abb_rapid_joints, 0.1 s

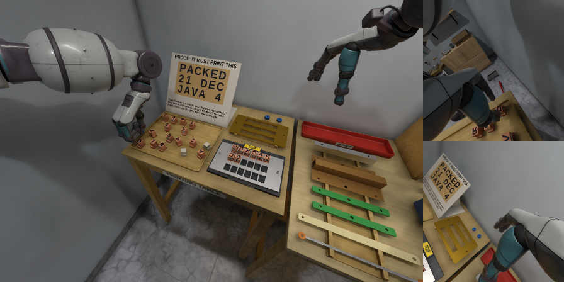R joints 87 64 -28 119 -116 94 -142, 685 -369 257, 0 0 -100, 100 0 0, 119, tips 21 -14 152, 30 130 154, 6 130 154. L joints 133 38 -112 89 111 -109 -158, 701 256 69, 2 1 -100, 89 -46 1, 14, tips 22 -34 153, 23 -82 154, 8 -54 93. Torso joints 344. Base. Head -3 46. Camera 242 -4 495, 70 -3 -72, -5 -100 0
T_ROB_R: MoveAbsJ [87.1,64.5,-27.7,119.0,-115.5,94.4,-142.1], vmax, fine, tool0;
T_ROB_R: g_MoveTo 119.0;
T_ROB_R: Set_thumb [21.3,-13.5,151.9];
T_ROB_R: Set_index [30.0,129.6,153.6];
T_ROB_R: Set_middle [5.7,130.2,154.5];
T_ROB_L: MoveAbsJ [133.4,37.8,-112.1,89.4,110.8,-108.8,-157.8], vmax, fine, tool0;
T_ROB_L: g_MoveTo 14.2;
T_ROB_L: Set_thumb [21.5,-33.5,153.0];
T_ROB_L: Set_index [23.1,-81.9,154.3];
T_ROB_L: Set_middle [8.4,-54.3,93.0];
Set_torso [343.8];
Set_base [0.0,0.0,0.0];
Set_head [-2.8,45.8];

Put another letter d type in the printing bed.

T_ROB_R: Set_thumb [21.3,-13.4,152.0];
T_ROB_R: Set_index [30.0,129.5,153.6];
T_ROB_L: MoveAbsJ [133.3,37.8,-112.1,89.2,110.8,-108.9,-158.3], vmax, fine, tool0;
T_ROB_L: g_MoveTo 14.4;
T_ROB_L: Set_thumb [21.8,-33.8,153.0];
T_ROB_L: Set_index [23.0,-82.2,154.3];
T_ROB_L: Set_middle [8.3,-54.5,92.2];
Set_base [0.0,0.1,0.0];
